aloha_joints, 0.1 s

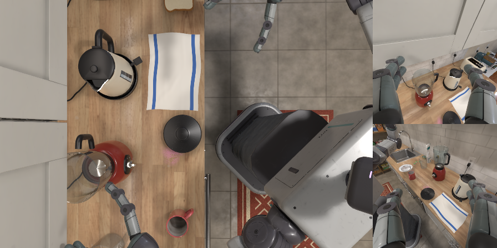R joints 69 35 -23 114 113 -82 72, 491 -37 461, -3 91 -42, 100 6 5, 126, tips 0 -75 146, 12 74 147, -12 74 147. L joints 39 87 35 121 -104 95 -54, 399 449 592, 93 20 -30, 22 -97 6, 119, tips 0 69 146, 12 -67 147, -12 -67 147. Torso joints 305. Camera 387 187 1125, 3 2 -100, -71 -71 -4
[0.686, 1.516, 0.613, 2.117, -1.807, 1.655, -0.951, 0.94, 0.000, 0.069, 0.146, 0.012, -0.067, 0.147, -0.012, -0.067, 0.147, 1.211, 0.610, -0.399, 1.993, 1.967, -1.437, 1.253, 1.00, 0.000, -0.075, 0.146, 0.012, 0.074, 0.147, -0.012, 0.074, 0.147, 0.305]

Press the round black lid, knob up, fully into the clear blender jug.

[0.667, 1.477, 0.595, 2.212, -1.846, 1.661, -0.878, 0.80, 0.000, 0.060, 0.146, 0.012, -0.056, 0.147, -0.012, -0.056, 0.147, 1.211, 0.611, -0.398, 1.993, 1.967, -1.438, 1.253, 1.00, 0.000, -0.075, 0.146, 0.012, 0.074, 0.147, -0.012, 0.074, 0.147, 0.305]
